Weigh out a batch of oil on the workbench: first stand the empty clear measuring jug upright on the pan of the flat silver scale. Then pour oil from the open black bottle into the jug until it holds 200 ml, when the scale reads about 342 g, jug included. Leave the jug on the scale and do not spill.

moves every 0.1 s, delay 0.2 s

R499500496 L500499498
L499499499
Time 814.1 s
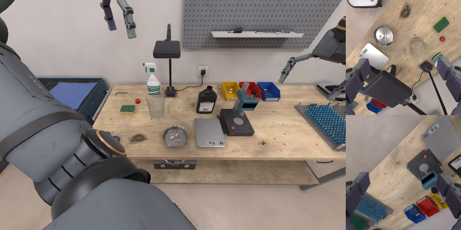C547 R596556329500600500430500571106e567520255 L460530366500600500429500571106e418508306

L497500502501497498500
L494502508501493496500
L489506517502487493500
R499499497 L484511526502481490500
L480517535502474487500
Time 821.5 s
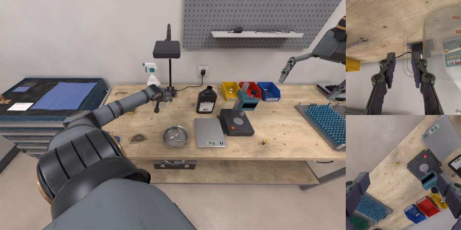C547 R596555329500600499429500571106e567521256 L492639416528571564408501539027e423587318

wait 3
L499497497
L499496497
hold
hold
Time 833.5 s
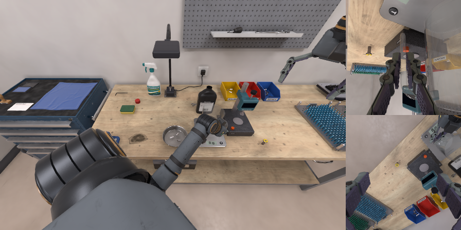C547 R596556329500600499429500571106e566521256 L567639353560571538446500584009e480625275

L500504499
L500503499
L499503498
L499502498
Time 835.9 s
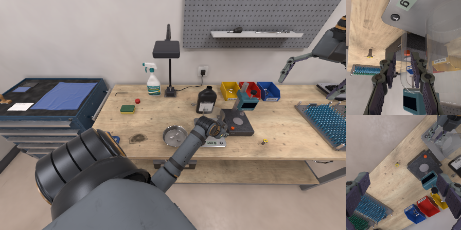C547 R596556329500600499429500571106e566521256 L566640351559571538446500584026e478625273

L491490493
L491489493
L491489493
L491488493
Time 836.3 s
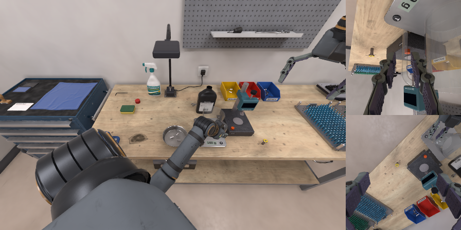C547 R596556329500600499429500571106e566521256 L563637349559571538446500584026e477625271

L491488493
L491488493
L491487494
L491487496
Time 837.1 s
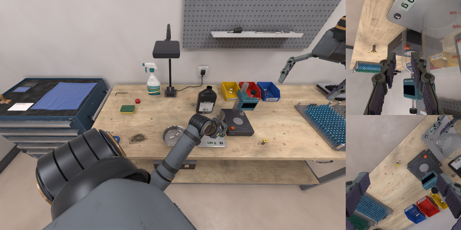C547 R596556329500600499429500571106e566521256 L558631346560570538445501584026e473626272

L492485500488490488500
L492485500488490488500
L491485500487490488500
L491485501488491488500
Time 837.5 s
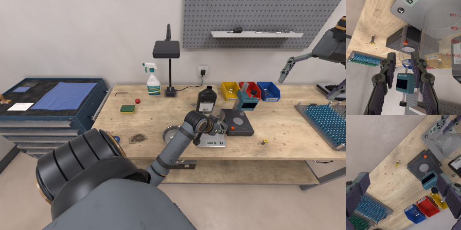C547 R596556329500600499429500571106e566521256 L556627347564568536439517577026e466626277

L491486502488491489500
L492487503488491489500
L493487503489491489500
L493487504489491489500
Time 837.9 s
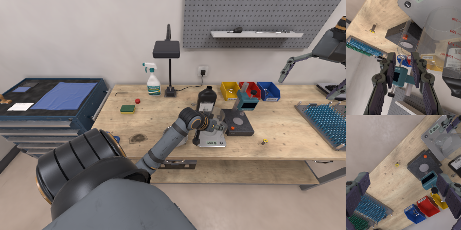C547 R596556329500600499429500571106e566521256 L553622347569564535434534567026e456624285

L493486504490492490500
L493486504490492491500
L493487503491493491500
L494488503492493492500
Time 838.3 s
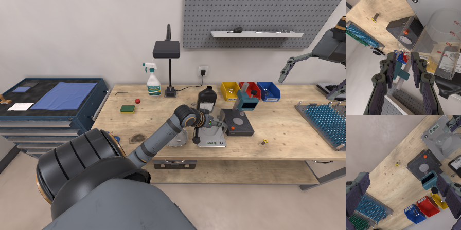C547 R596556329500600499429500571106e566521256 L551619349572560534433549556026e447620292

L494490503493494492500
L495491502493495493500
L495492502494495494500
L496493501495496495500
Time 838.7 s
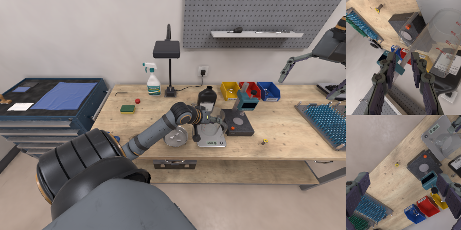C547 R596556329500600499429500571106e567521256 L550615350575557534434559546026e440616297

L497494501
hold
hold
hold
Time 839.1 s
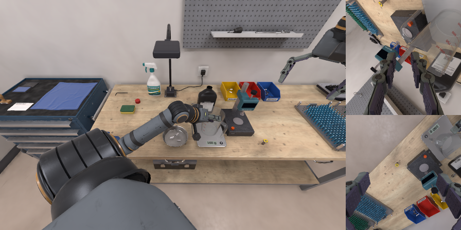C547 R596556329500600499429500571106e567521256 L548614351576555534435565540026e436612300

hold
L498499500498499499500
L497499502497499498500
L496498504495498497500
L495498505494498496500
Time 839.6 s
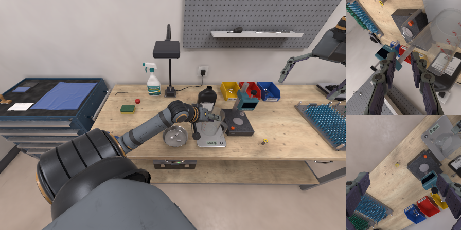C547 R596556329500600499429500571106e567521256 L548614351576555534436565540026e435611301

L495498506493497496500
L494498507492497495500
L494498508492497495500
L493497509491497494508
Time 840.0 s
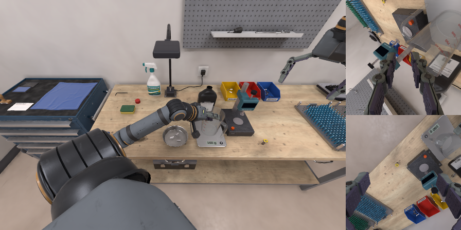C547 R596556329500600499429500571106e567521256 L547613353578554532437570534026e430606306

L492496509490496494500
L492496510489496494514
L492496510489496493500
L492496511488496493514
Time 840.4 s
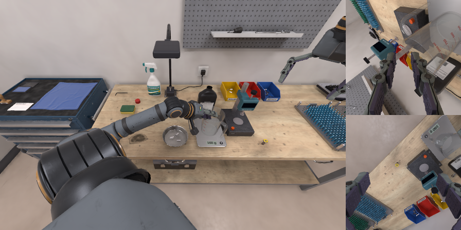C547 R596556329500600499429500571106e567521256 L545613357580552530441578523032e424596312

L493496512488495493500
L493495513487495492507
L493495514487495492500
L492495515486495492507
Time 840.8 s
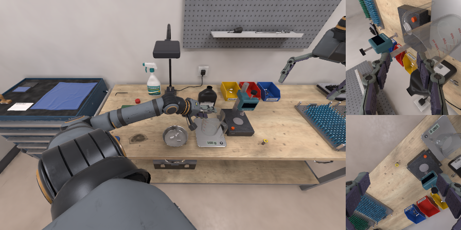C547 R596556329500600499429500571106e567521256 L543612361583550527446584510051e420587316

L492495515486495492500
L492495515486495491507
L492494516485495491500
L493493517485494491507
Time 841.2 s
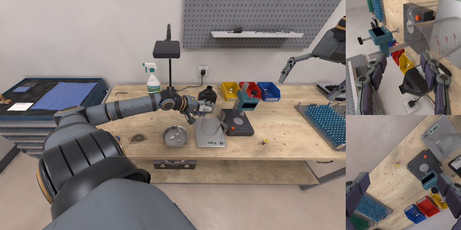C547 R596556329500600499429500571106e567521256 L541611366585546524454589494063e418579319

L493492518485494491500
L494492518485494491507
L494492518485494490500
L494492518484494490507
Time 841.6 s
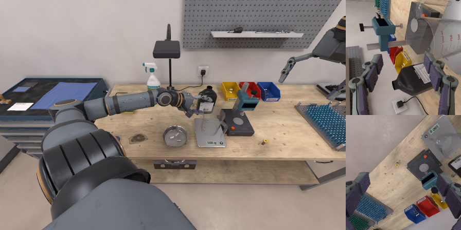C547 R596556329500600499429500571106e567521256 L539610371588542522462590479072e418576320

L493492518484494490500
L493492519484494490507
L493492519484494490500
L493493518484494490507
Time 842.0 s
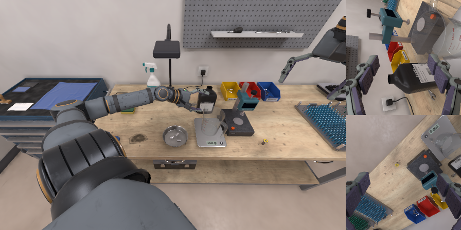C547 R596556329500600499429500571106e567521256 L538608377591537521473588462083e418577320

L493493518483494491500
L493493518482495492508
L493493518481496493500
L494493519481497494508
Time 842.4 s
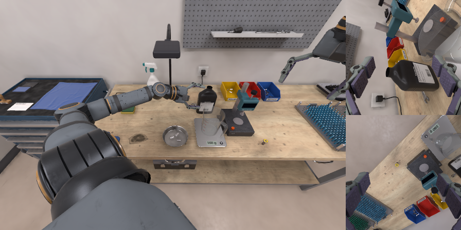C547 R596556329500600499429500571106e567520256 L536606384593531521486581443098e420581320

L495493520480497495500
L497492520480497495500
L498492520480497496500
L499492520480497496500
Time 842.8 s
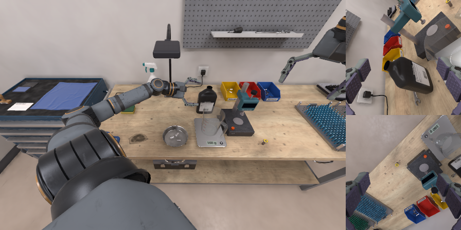C547 R596555329500600499429500571106e567520256 L534604391594529517492568427106e425586321

L498493520481498496500
L499493520481498496500
L499493520482498496500
L499492519482498496500
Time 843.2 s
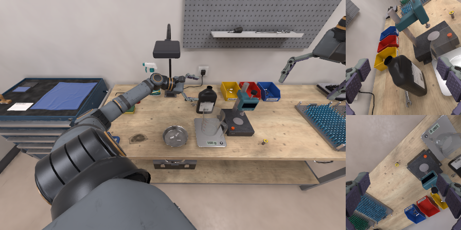C547 R596556329500600499429500571106e567520255 L534602397595528514496553416106e433591323

L500492518483498496500
L500492517484498496500
L501492517485498496500
L502492516485498497500
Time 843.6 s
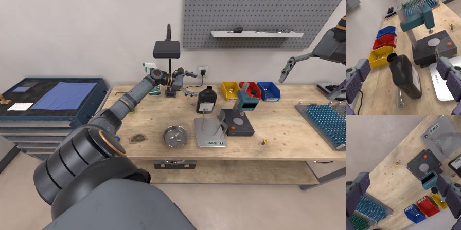C547 R596556329500600499429500571106e567520255 L534600404596526510500534406106e441592326

L502492516486498497500
L502493515486498497500
L502494514487498497500
L501494513488498498500
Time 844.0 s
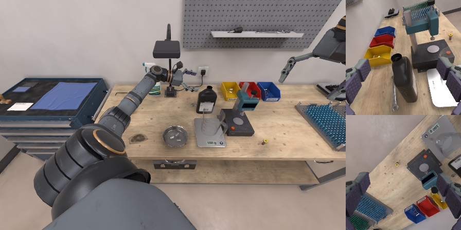C547 R596555329500600499429500571106e567520255 L534598410597524507503519402106e449592329

L501494512489498498500
L500494511491498498500
L500495510492499498500
L500496508493499498500
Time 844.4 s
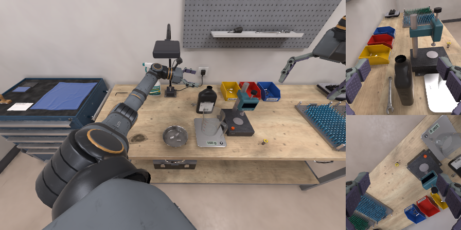C547 R596555329500600499429500571106e566520255 L534597414597522506505507400106e455589332

L501497504495499499500
L500498501
hold
hold
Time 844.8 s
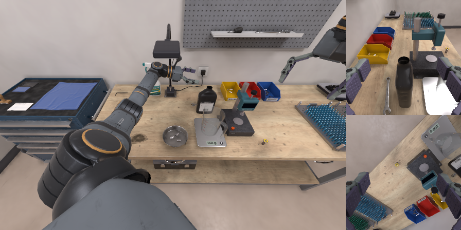C547 R596555329500600499429500571106e566520255 L534597417598521505505500400106e458587334

hold
hold
hold
L500498497
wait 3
R499501495 L500499497
R499505495e500507501 L500503497e504504501
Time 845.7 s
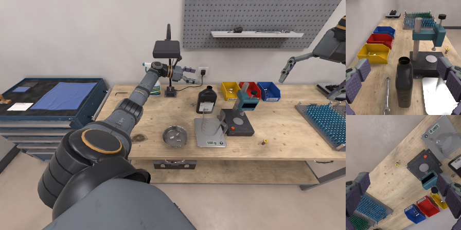C547 R596555329500600499429500571106e566520255 L534597417598521506506500400106e458587334

R499511495e500513501 L500509497e504510501
R499518495e501522501 L500517497e504517501
R499526496e500525501 L500524497e504522501
R499532496e501530501 L500531498e505525501
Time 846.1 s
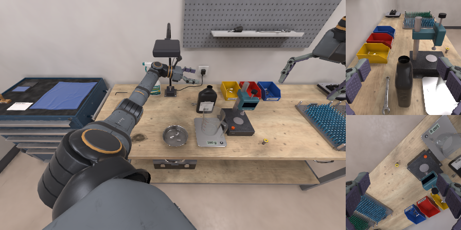C547 R596557329500600499429500571106e566521255 L535598417598521506506500400106e458589334

R499534496e501533501 L499532498e505528501
R498533496e501536502 L499532498e505530501
R498533495e501537502 L500531497e504530501
R498533495e501537502 L500530497e504530501
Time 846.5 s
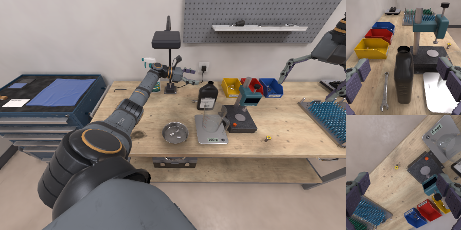C547 R593563333500600499430500571106e562525260 L531604421598521505505500400106e455593339

R499534495e502537502 L500531497e504530501
R499534495e502537502 L500531497e504530501
R499534495e502537502 L500531497e504530501
R499532495e502536502 L500530498e504530501
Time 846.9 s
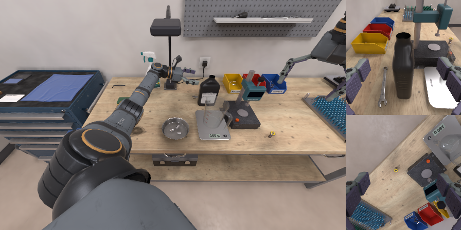C547 R596560331500600499430500571106e565522257 L535601419598521505505500400106e458590336

R499533495e502536502 L500531498e504530501
R499532495e502536501 L499530498e504530501
R499532495e502536502 L499530497e504530501
R499532495e502536502 L499529497e503530501
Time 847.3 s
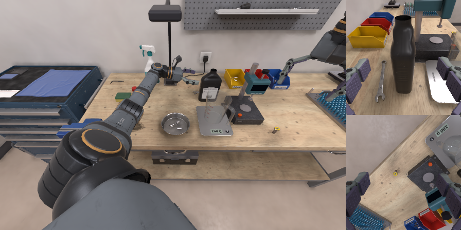C547 R600565331500600499430500571106e570527258 L540607420598521505505500400106e463595338

R499532495e502536502 L500530497e504530501
R499532495e502536502 L500530498e504530501
R499531496e501536501 L500529498e504530501
R499527496e501534501 L500525498e503529502
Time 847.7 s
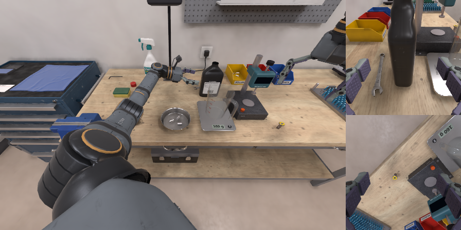C547 R595565328500600499430500571106e564526255 L533606416598521505505500400106e457594334

R499521496e502532502 L500520498e502524502
R499513496e502524502 L499512497e502517501
Re502516501
L499501497
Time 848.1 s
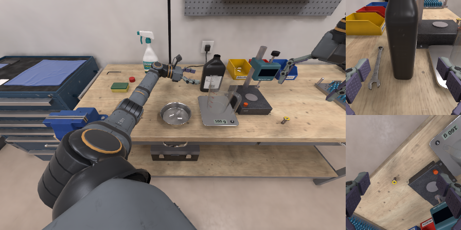C547 R599560327500600499430500572106e569524254 L538601416598521505505500400106e461591334

hold
hold
hold
hold
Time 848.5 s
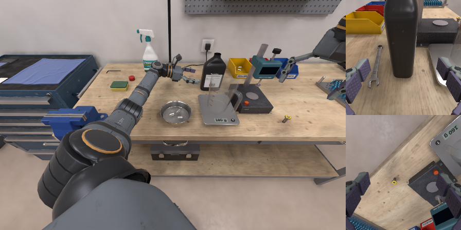C546 R594555329500600499430500571106e565520256 L533596417598521506506500400106e456587335

L500499498
L502499498
L504499498
L507499498
L510499498
L512499498
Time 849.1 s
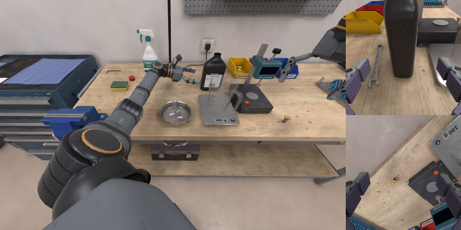C546 R594555329500600499430500571106e565520256 L533597417598521506506500400106e457587335

L515500498500501500500
L516500499
L519499500
L520499499
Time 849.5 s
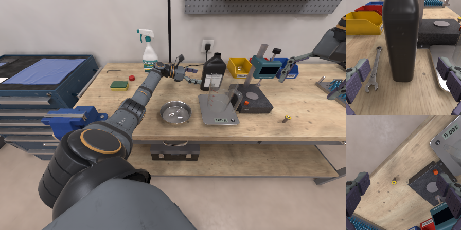C546 R594555329500600499430500571106e565520256 L537597417598521505505500400106e461586335

L521498499
L520499499500500500494
L520499499
L520499499500500500487
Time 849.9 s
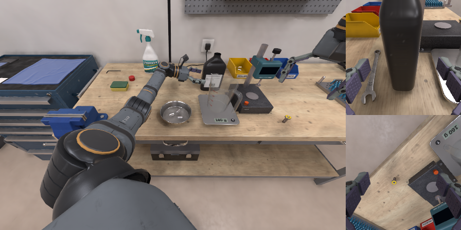C546 R594555329500600499430500571106e565520256 L543597418598521504505500400106e466585336

L519500498
L518499498500500501491
L516499498
L514498499501500500491
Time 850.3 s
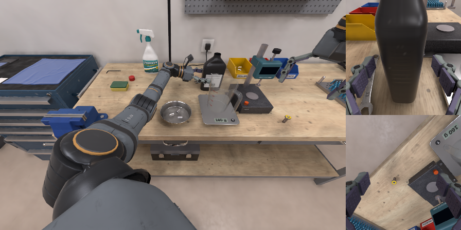C546 R594555329500600499430500571106e565520256 L550597418598521504504499400088e472582337

L512498499
L508498498500500500500
hold
hold
